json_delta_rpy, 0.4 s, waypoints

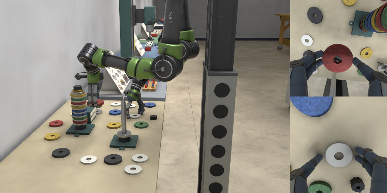R 299 -299 16, 0 0 -100, -62 -79 0, 80, tips 0 -49 146, 12 48 146, -12 48 146. L 434 42 205, 0 -1 -100, 3 -100 1, 68, tips 0 41 145, 12 -44 147, -12 -44 147. Base. Camera 82 1358 631, 9 -95 -29, -100 -9 -1

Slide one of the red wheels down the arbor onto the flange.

{"right": {"position": {"x": -0.7, "y": 0.4, "z": -2.0}, "rotation": {"roll": 0.2, "pitch": 0.1, "yaw": 0.0}, "grip": 0.66, "thumb": {"thumb_x": 0.0, "thumb_y": -1.1, "thumb_z": 0.0}, "index": {"index_x": 0.0, "index_y": 1.2, "index_z": 0.1}, "middle": {"middle_x": 0.0, "middle_y": 1.9, "middle_z": 0.0}}, "left": {"position": {"x": -67.0, "y": -3.8, "z": 57.8}, "rotation": {"roll": 0.0, "pitch": 0.1, "yaw": -5.6}, "grip": 0.42, "thumb": {"thumb_x": 0.0, "thumb_y": -15.1, "thumb_z": -2.2}, "index": {"index_x": 0.0, "index_y": 13.9, "index_z": -1.0}, "middle": {"middle_x": 0.0, "middle_y": 14.3, "middle_z": -1.0}}, "base": {"forward": -0.2, "left": 0.0, "turn_left": 0.0}}
